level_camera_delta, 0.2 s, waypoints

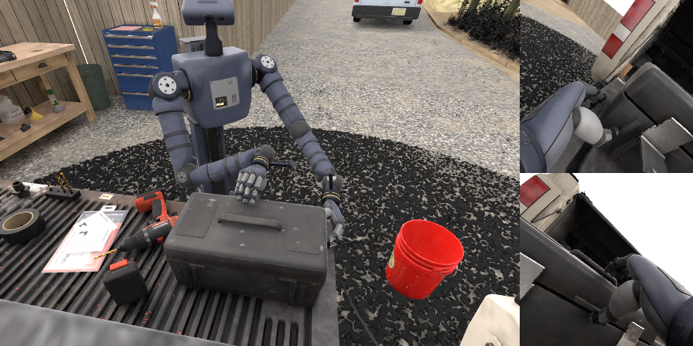R -21 533 561, -22 57 -79, -9 -82 -57, 82, tips 16 -4 124, 21 93 126, 4 94 125, -13 94 121, -27 95 107. L 174 639 532, -75 29 -60, -62 0 78, 43, tips 15 -18 124, 21 -77 126, 4 -74 125, -13 -70 122, -27 -72 109. Camera 702, 0 60 80, 100 0 0

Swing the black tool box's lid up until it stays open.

R498475496500497498486t500504501i500500500m500500500r500500500l500499500 L498500500500500500485t501496500i500503500m500502500r500499500l500500500
